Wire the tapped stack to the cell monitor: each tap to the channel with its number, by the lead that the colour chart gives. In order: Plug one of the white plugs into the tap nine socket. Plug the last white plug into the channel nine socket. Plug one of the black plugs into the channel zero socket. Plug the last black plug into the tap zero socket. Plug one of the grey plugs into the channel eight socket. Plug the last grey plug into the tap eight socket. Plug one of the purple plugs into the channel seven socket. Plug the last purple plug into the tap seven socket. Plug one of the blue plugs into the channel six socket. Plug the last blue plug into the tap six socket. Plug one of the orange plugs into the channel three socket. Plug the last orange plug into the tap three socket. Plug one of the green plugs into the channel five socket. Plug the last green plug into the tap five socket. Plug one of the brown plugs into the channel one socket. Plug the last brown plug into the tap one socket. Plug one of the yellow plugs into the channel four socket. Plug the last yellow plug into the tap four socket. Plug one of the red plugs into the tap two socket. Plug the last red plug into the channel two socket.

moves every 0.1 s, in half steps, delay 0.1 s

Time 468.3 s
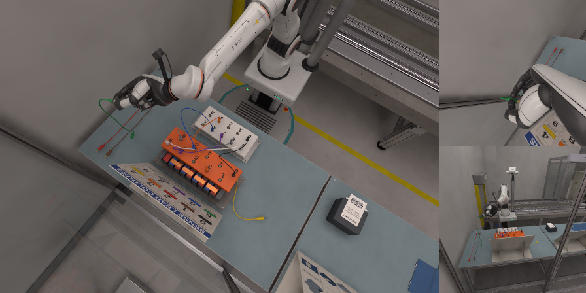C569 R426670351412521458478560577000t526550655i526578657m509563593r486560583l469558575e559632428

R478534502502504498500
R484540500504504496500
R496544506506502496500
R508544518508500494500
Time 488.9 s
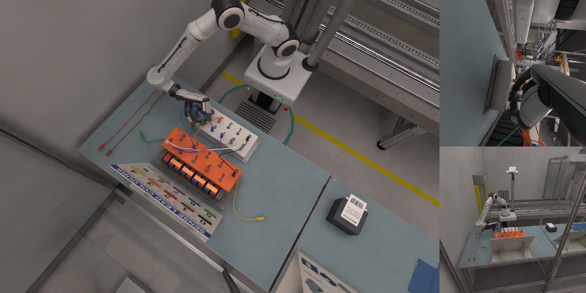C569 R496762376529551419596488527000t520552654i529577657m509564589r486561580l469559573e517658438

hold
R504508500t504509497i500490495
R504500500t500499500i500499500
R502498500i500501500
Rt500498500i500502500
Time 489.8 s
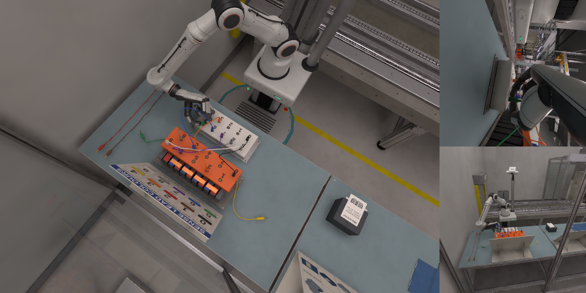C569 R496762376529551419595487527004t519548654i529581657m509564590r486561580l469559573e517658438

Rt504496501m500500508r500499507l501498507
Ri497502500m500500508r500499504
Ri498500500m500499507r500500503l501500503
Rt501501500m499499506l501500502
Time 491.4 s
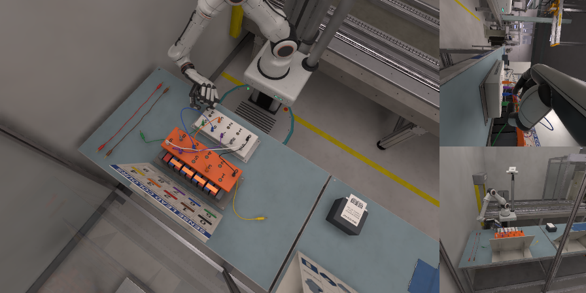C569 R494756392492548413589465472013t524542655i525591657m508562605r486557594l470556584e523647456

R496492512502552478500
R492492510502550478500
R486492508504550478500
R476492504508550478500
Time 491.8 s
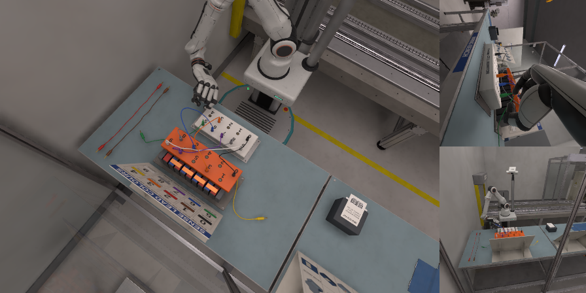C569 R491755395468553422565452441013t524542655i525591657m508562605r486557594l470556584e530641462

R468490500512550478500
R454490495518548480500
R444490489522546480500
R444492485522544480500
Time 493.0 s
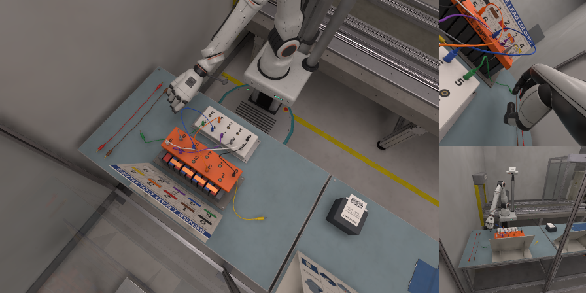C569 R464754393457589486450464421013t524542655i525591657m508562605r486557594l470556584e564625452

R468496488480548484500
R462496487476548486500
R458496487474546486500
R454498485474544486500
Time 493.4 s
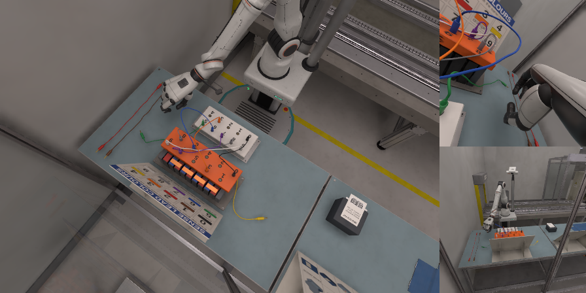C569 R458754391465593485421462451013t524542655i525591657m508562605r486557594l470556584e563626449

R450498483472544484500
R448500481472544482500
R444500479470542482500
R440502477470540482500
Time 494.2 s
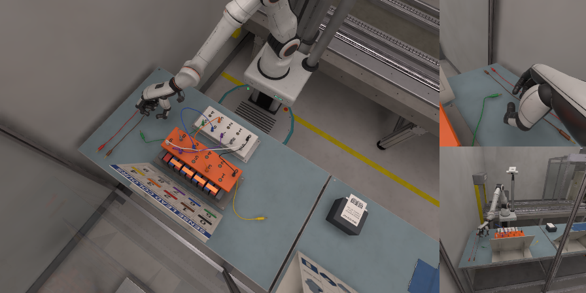C569 R434756381479589458403487520013t524542655i525591657m508562605r486557594l470556584e548633440

R442526463482518490500
R464522474488510494500
R484512488492504496500
R496500498496502498500
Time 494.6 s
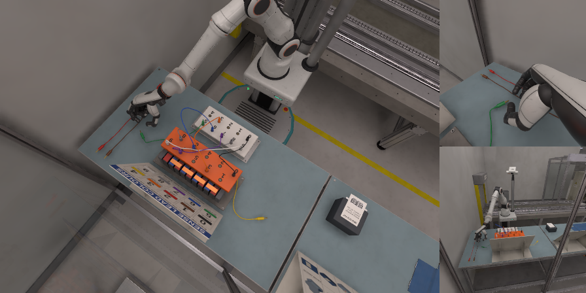C569 R425762374482584449405499533013t524542655i525591657m508562605r486557594l470556584e537640435

hold
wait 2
R502498500
hold
Rt500502500i500497500
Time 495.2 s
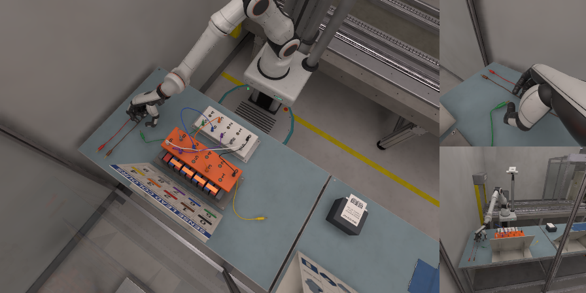C569 R424761374482584448406500533013t524542655i525591657m508562605r486557594l470556584e537641435

R502504502t500508500i501492500
R502510506t500501499i500498499
R500520510t501506497i501494497m500500497r500500497l500500498
R500528512t500501500i500496500m500500501r499500500l500499500
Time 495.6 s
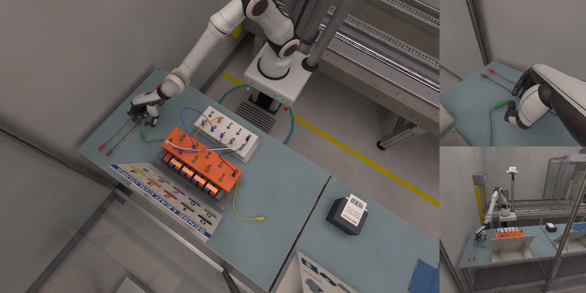C569 R424763375482584449406500533007t524547654i525587656m508562605r486557594l470556584e536641435

R500540510m500500501r500500501l500500501
R498544506t499501501i500497501
R496542500t500503500i500497500
R492532492t500504500
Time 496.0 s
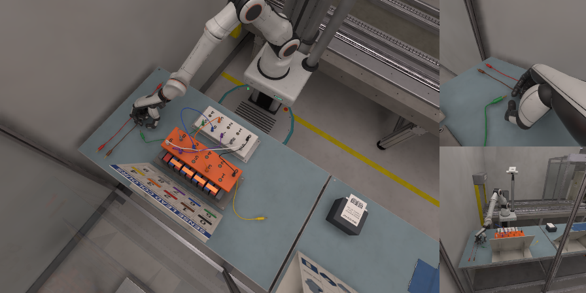C569 R423772376482584448406500533002t524549654i526583657m509561605r486557594l470556585e532645433

R492516484t501504499i501495498m500500499r500500498l501500499
R492506480t501509496i502489495m500500496r500500496l501500496
R492498480t500499500i500499500m500501501r499500500l501500500
R492500482t499498502i499504502r500500502l500500501
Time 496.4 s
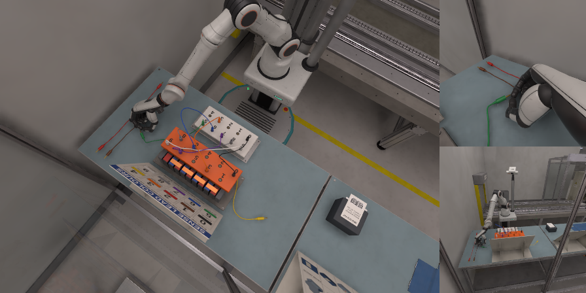C569 R421776373482584449406500533000t525556652i527575654m509561602r486557592l470556582e528649431

R490498484l500500502
R488498488m500500501l500500501
R482498490r500500501
R478498490
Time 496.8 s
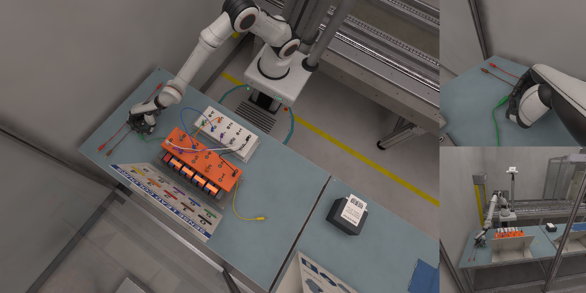C569 R418776369482584449406500533000t524553654i526581657m509562606r486557594l470556585e527651429

R478500488r500500499
R478500484r500500499
R480500482
R482498478
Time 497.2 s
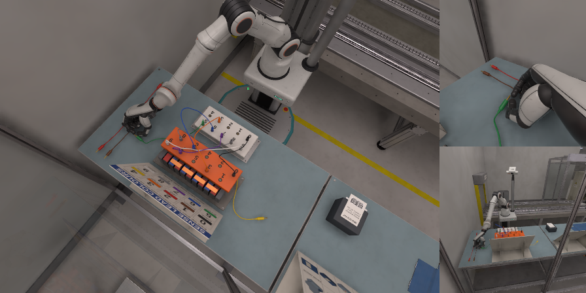C569 R413776367482584448406500533000t524553654i526581657m509562606r486557594l470556585e525654428

R488498476
R490500474
R494498474
R498498474
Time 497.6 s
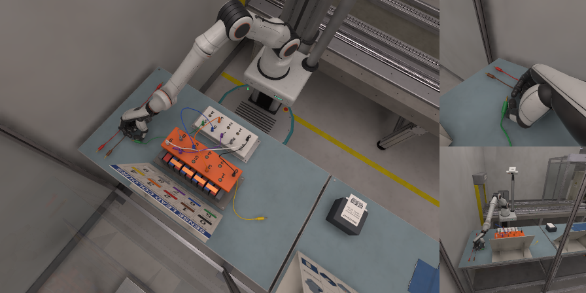C569 R410776361482584448406500533000t524554654i526581657m509562606r486557594l470556585e523657425

R502498472
R506498472
R510498472
R512498474t501498502
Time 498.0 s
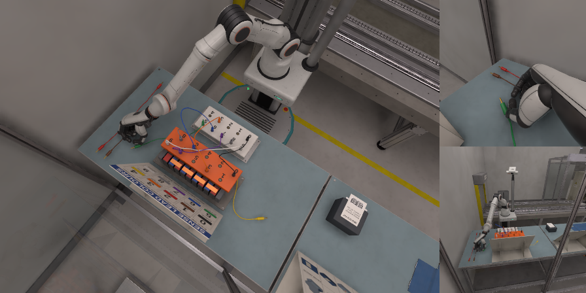C569 R411776356482584449406500533000t524554654i526581657m509562606r486557594l470556585e523658423

R516498476
R518498482
R512490490t500498501
R502482498
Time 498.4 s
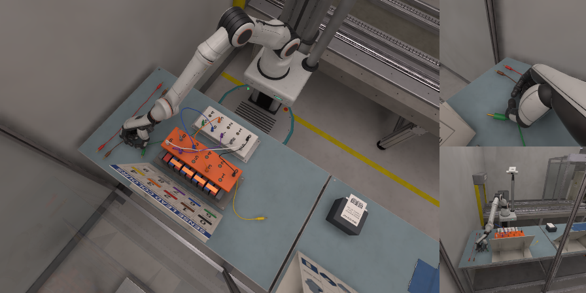C569 R414776351482584449406500533000t525553655i526581657m509562606r486557594l470556585e525658421

R496474506t499500499
R498472512
R500474512
R500480510
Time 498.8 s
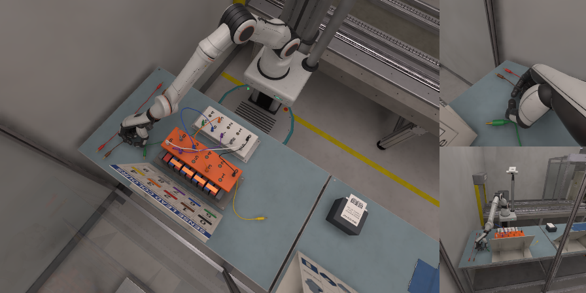C569 R413771353482584449406500533000t524553655i526581657m509562606r486557594l470556585e526656422

R500486506
hold
hold
hold
R504492502t500494500i499506500
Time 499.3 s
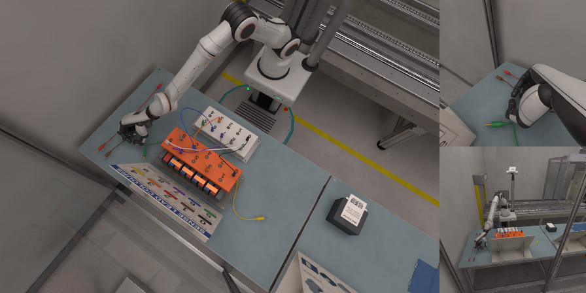C569 R413769353482584448406500533000t524553655i526581657m509562606r486557594l470556585e527654423

R504486504t500490500i499510500
R510478514i499509500
R518474526
R523472538
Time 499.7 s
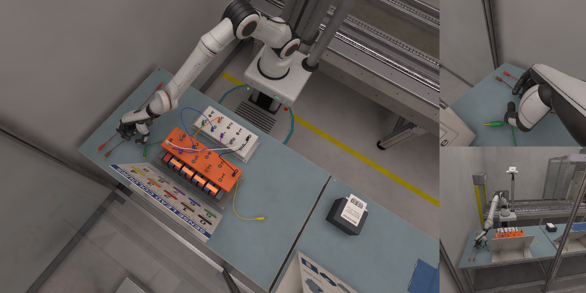C569 R414766355482584449406500533011t524543655i525590657m509562606r486557594l470556585e528652424

R527480542
R525486540
R522492532
R516496524
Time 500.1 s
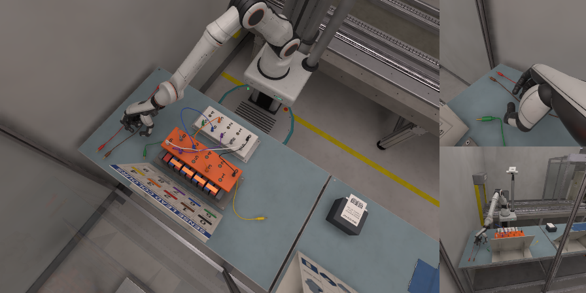C569 R419762363482584448406500533013t524543655i525591657m509562606r486557594l470556585e533646429

R512498516
hold
hold
hold
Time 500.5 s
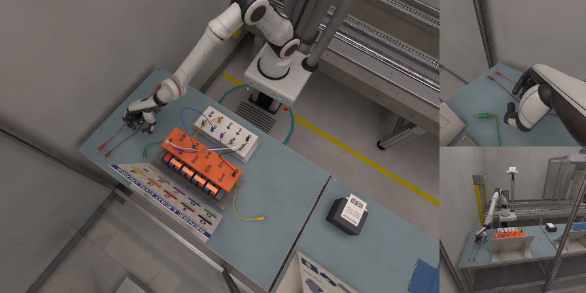C569 R421762366482584448406500533013t524543655i525591657m509562606r486557594l470556585e534644431

R502484502500498502500
R502470502498498504500
R504464500498496506500
R506470498500494508500
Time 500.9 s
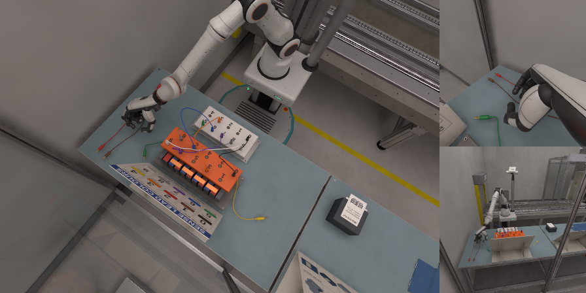C569 R421757366481583448405498532013t524543655i525591657m509562606r486557594l470556585e536642432

R506476496500492510500
R504484496500492510500
R504490496500490508500
R504492496498490506500
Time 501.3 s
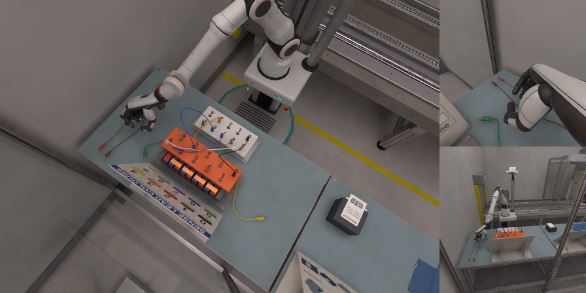C569 R421753365478582447404491526013t524543655i525591657m509562606r486557594l470556585e538640433

R506494496498490506500
R506494496498488506500
R504494496496488504500
R502496498496488502500
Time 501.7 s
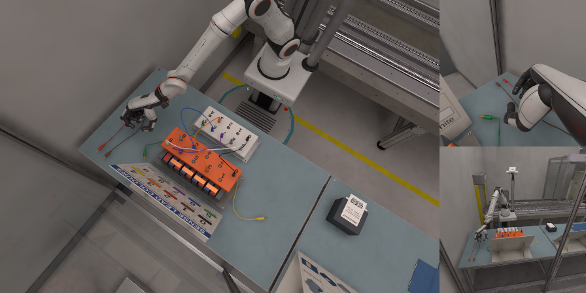C569 R422753364479581445402487518013t524543655i525591657m509562606r486557594l470556585e538640434

R504498498496488502500
R504498496496486500500
R504500496498486500500
R502500496498488498500
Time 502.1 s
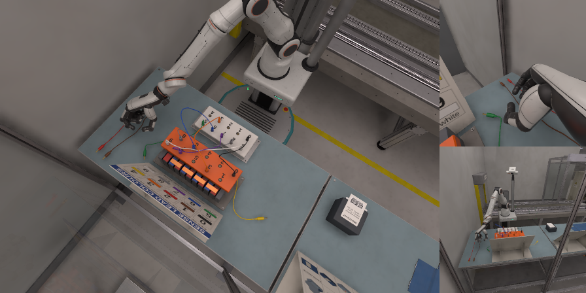C569 R423752362484579441401487509013t524543655i525591657m509562606r486557594l470556585e536641435

R504498496498486498500
R504498496498486496500
R504500496500486496500
R502500496500486496500
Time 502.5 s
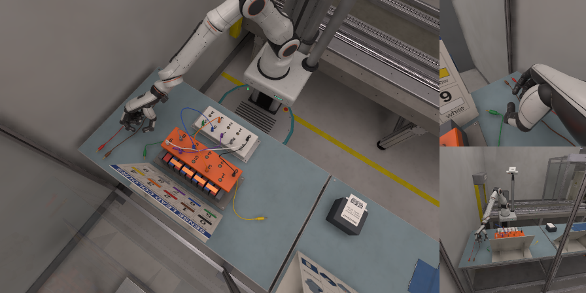C569 R424753361492579439401489499013t524543655i525591657m509562606r486557594l470556585e534642436

R502502494502488494500
R504504494504488494500
R504506492506488494500
R502508492508488494500
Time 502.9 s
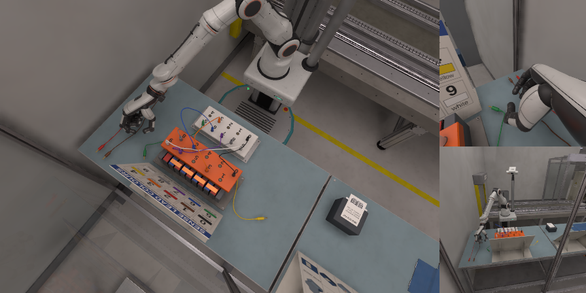C569 R424754360501581441401493489013t524543655i525591657m509562606r486557594l470556585e532644437

R502516492508490494500
R504524492506492494500
R504524490504494496500
R502522492
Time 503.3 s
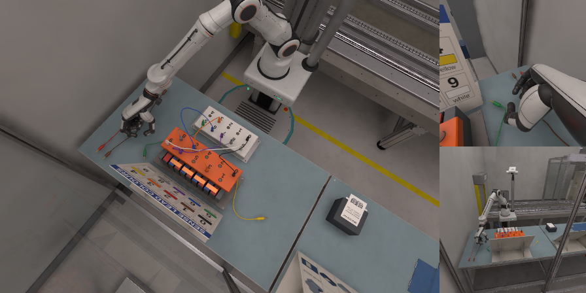C569 R425759358509583446402499482013t524543655i525591657m509562606r486557594l470556585e528647435

R502510496502500500500
hold
R502496500500500500500
hold
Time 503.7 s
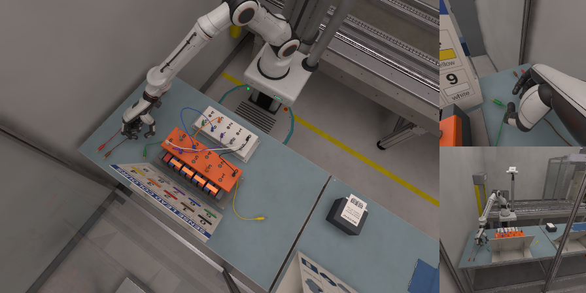C569 R425761357510584447402500482013t524543655i525591657m509562606r486557594l470556585e527649434

hold
hold
R504500496
R504502486
R506508472
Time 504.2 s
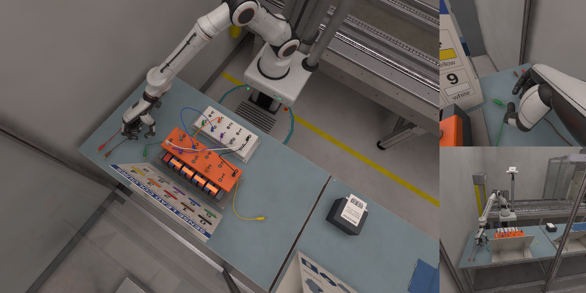C569 R425762356510584447402500481013t524543655i525591657m509562606r486557594l470556585e527649434

R507514460
R509524454
R509534454
R506536468
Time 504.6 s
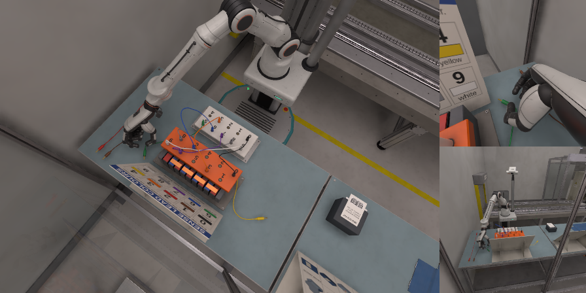C569 R426767347510584447402500481013t524543655i525591657m509562606r486557594l470556585e525652430

R504538484
R500530496
R500520500
R502512500
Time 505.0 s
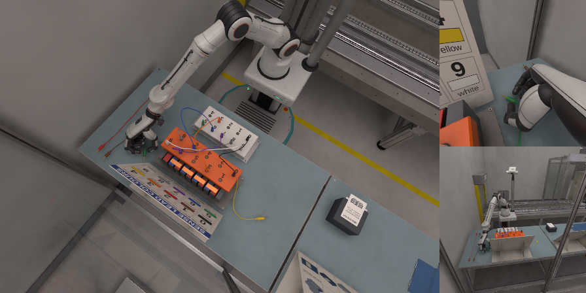C569 R427774344510584447402500481013t524543655i525591657m509562606r486557594l470556585e523657426

R502508500
hold
R502502502500498500500
hold
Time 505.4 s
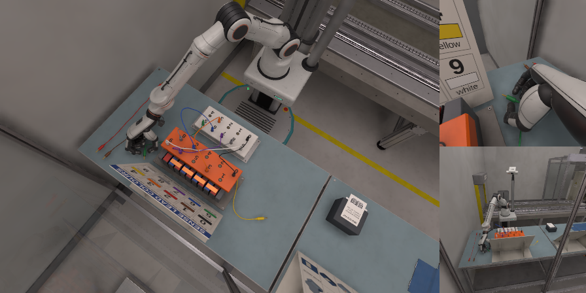C569 R427776344510584447402500481013t525543654i525591656m509562606r486557594l470556585e522658426

Ri499500500
Rt500505500i500498500
Rt499507500i500495500
Rt500505500
